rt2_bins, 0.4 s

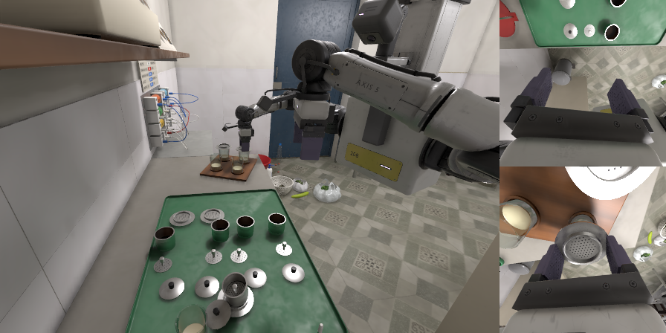R 293 -566 905, 0 0 -100, -33 -94 0, 71. L 475 71 1152, 0 0 -100, -52 -86 0, 94. Base. Camera 825 437 1329, -44 -79 -43, -88 48 2

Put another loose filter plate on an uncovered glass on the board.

0 129 129 136 128 128 128 60 128 128 128 128 128 128 0 128 128 128
